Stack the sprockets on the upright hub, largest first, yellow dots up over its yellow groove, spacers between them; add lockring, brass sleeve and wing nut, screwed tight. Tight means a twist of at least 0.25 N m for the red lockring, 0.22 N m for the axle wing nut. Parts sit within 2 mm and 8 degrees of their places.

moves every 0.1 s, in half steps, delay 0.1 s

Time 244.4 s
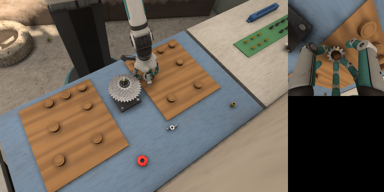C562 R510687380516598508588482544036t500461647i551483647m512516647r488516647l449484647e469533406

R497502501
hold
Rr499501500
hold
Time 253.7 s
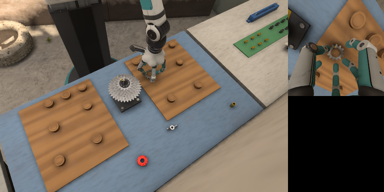C562 R515683383500600500594500533046t500461647i551484647m516522647r484522647l449484647e475532414

Rt500491500i497501500m512516500r489516500l502501500
Rt500489500i505498500m509513500r491513500l495498500
Rt500491500i507498500m506509500l493498500
hold
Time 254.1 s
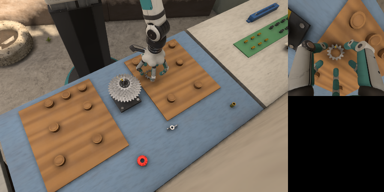C562 R515683382500600500594500533083t500450647i547485647m529540647r471540647l453485647e475532414

hold
hold
R502506505500510500500
R507516511500520500500
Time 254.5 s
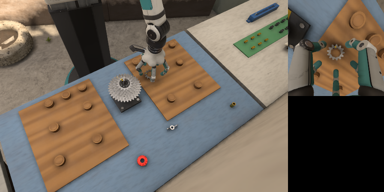C562 R515683383500600500595500532090t500447647i550484647m531543647r469542647l450484647e475532414

R510520514500526500500
R508520513500524500500
R505518510501516498500
R501516504
